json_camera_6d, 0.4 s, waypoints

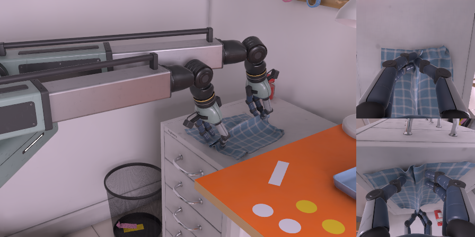R 111 59 1229, 25 71 66, -63 -40 67, 38, tips 0 -28 145, 12 27 146, -12 27 147. L 265 -15 1326, 22 73 65, 53 47 -71, 0, tips 0 5 146, 12 -4 148, -12 -8 146. Camera 1271, 0 -90 -44
{"right": {"position": [0.111, 0.059, 1.229], "rotation": [-0.740, 0.575, -0.348, -0.626, -0.400, 0.669], "gripper": 0.038, "thumb": [0.000, -0.028, 0.145], "index": [0.012, 0.027, 0.146], "middle": [-0.012, 0.027, 0.147]}, "left": {"position": [0.265, -0.015, 1.326], "rotation": [0.819, -0.498, 0.285, 0.530, 0.468, -0.707], "gripper": 0.000, "thumb": [0.000, 0.005, 0.146], "index": [0.012, -0.004, 0.148], "middle": [-0.012, -0.008, 0.146]}}

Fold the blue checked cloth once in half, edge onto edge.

{"right": {"position": [0.111, 0.065, 1.232], "rotation": [-0.743, 0.570, -0.351, -0.626, -0.404, 0.667], "gripper": 0.032, "thumb": [0.000, -0.023, 0.145], "index": [0.012, 0.023, 0.146], "middle": [-0.012, 0.022, 0.147]}, "left": {"position": [0.265, -0.015, 1.327], "rotation": [0.819, -0.499, 0.285, 0.531, 0.468, -0.707], "gripper": 0.000, "thumb": [0.000, -0.006, 0.140], "index": [0.012, 0.008, 0.142], "middle": [-0.012, -0.003, 0.143]}}
